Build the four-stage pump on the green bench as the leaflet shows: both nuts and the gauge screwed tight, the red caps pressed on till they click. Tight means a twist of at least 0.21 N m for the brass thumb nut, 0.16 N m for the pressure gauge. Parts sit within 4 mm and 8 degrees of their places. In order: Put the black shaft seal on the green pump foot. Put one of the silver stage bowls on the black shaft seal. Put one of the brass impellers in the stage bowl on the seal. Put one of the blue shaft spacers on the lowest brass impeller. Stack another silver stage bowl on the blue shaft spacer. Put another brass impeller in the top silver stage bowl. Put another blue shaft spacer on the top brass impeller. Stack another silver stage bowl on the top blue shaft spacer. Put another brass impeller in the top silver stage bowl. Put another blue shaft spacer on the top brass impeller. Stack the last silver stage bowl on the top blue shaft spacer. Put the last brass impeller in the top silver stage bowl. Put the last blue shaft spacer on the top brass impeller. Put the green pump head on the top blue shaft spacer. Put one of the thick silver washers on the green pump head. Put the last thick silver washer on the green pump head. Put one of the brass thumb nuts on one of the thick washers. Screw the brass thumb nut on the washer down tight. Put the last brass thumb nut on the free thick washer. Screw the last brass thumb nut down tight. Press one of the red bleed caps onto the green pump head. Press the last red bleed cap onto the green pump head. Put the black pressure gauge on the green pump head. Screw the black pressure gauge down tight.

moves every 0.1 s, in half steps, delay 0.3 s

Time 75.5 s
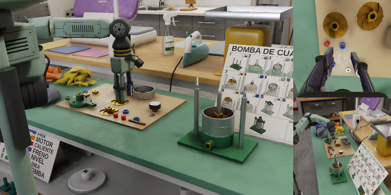C521 R479601526500600500553500585042e388540522

R500500500
hold
R502504499
R503520497
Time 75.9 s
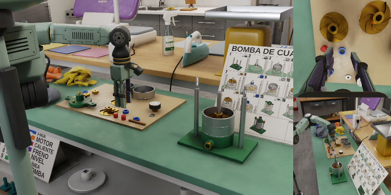C521 R478609527500600500552500585042e387543523

R506536498
R504538499
R502528499
R502516499
hold
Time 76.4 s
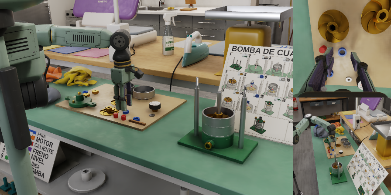C521 R478613527500600500552500585042e388544524

hold
R499498498500500500476
hold
R500500500
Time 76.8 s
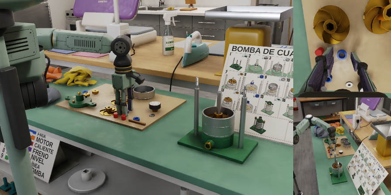C521 R479617526500600500552500585042e389546524

hold
hold
hold
hold
